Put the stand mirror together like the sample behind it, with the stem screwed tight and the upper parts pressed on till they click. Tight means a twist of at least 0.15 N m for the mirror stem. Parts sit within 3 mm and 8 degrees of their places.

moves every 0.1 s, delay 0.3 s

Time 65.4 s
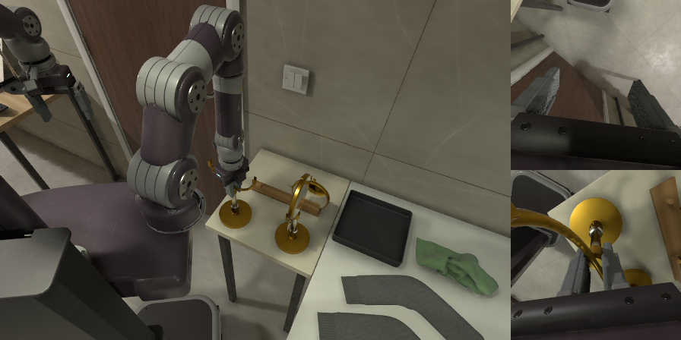C548 R484690399500600500572500569021e483563396 L382621405500600499400500491094e367531347

R499498499500500500529
hold
hold
hold
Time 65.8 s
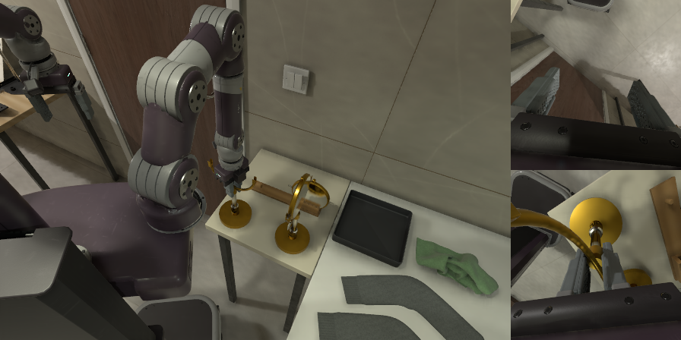C548 R484690399500600500572500569021e483563396 L382621405500600499400500491094e367531347

R500497499
R501486500
R504475502
R514469507500498500500
R526470513500496500500
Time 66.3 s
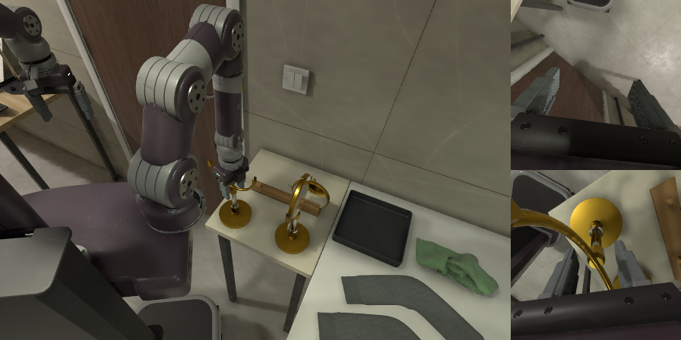C548 R484689399500600500572500569050e483562396 L382621405500600499400500491094e367531347

R536482519499494500500
R543495522499493500500
R547502521500493500500
R548504517500493500500
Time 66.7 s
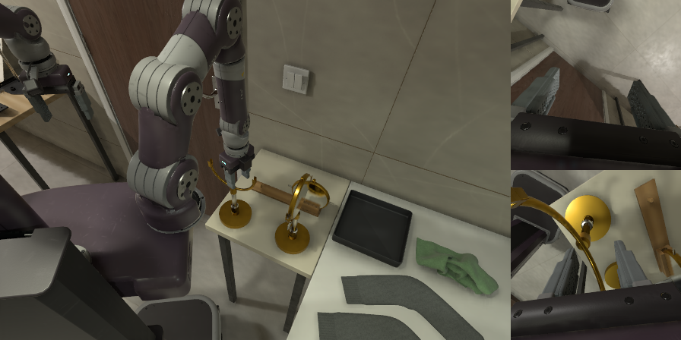C548 R490677402500600501570499571050e483553389 L382621405500600499400500491094e367531347

R548505511500493500500
R549505505500493499500
R550504499501493499500
R550504493501493499500
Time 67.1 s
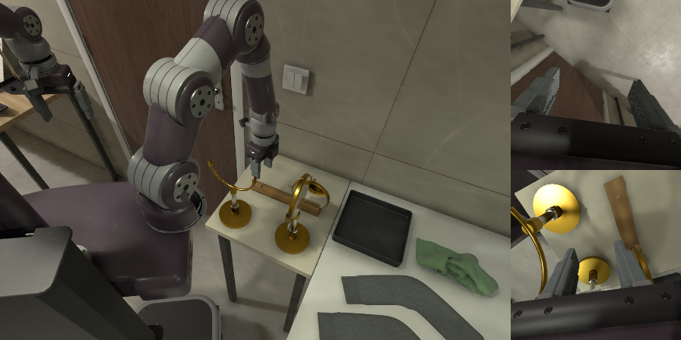C548 R510677411499600500563501578050e493556389 L382621405500600499400500491094e367531347

R549505489500493499500
R547504488500493499500
R539503489500494499500
R529502491500496499500
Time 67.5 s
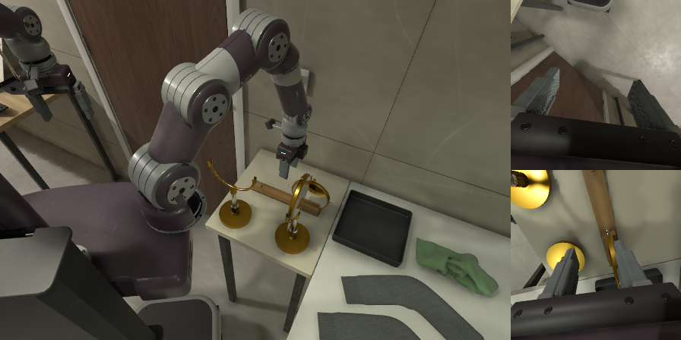C548 R531679411499600500554500584050e505563386 L382621405500600499400500491094e367531347

R515501495
R504500498
hold
R499499499500500499500
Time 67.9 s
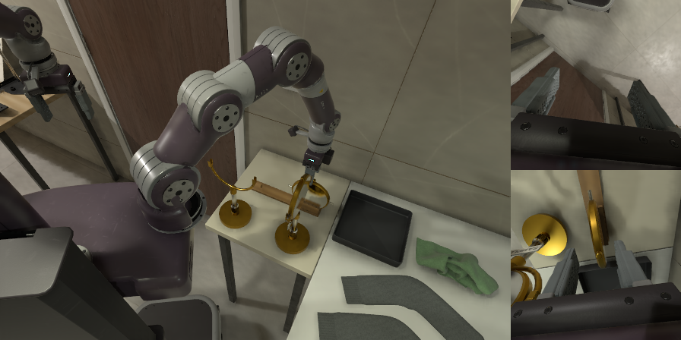C548 R548681407499600500547501588050e514569382 L382621405500600499400500491094e367531347

hold
R500501499500500500506
R499511500
R499521500
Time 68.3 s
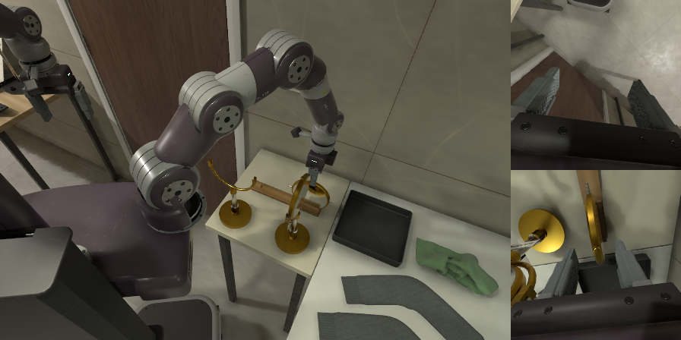C548 R549681407500600500547500588050e514569382 L382621405500600499400500491094e367531347

R499528500
R499529500
R499524500
R498516499
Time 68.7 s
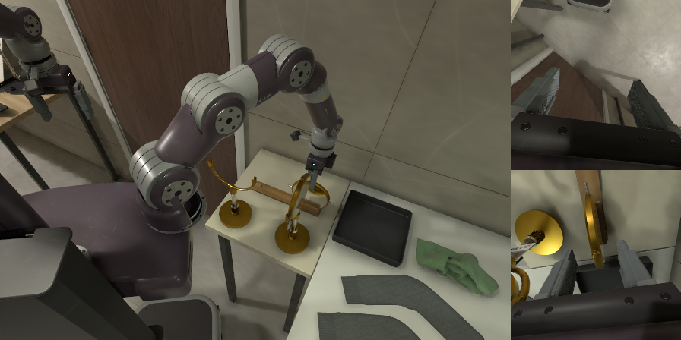C548 R549686407499600500547501588056e516573383 L382621405500600499400500491094e367531347

R499508499
hold
hold
hold
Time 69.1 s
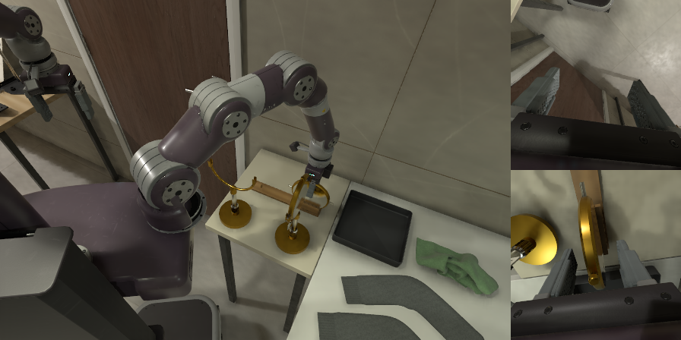C548 R549696407499600500547501588056e518581385 L382621405500600499400500491094e367531347

hold
hold
R499498500
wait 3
R499499499500500499460
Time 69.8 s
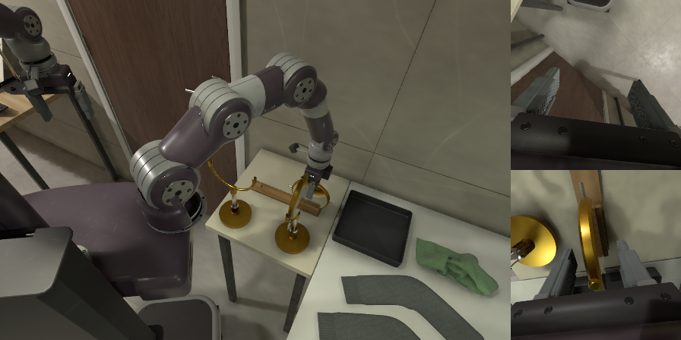C548 R549697407500600500547500588056e518582385 L382621405500600499400500491094e367531347

R499499499500500499460
R499499499500500500460
R500499499500500500482
hold
hold
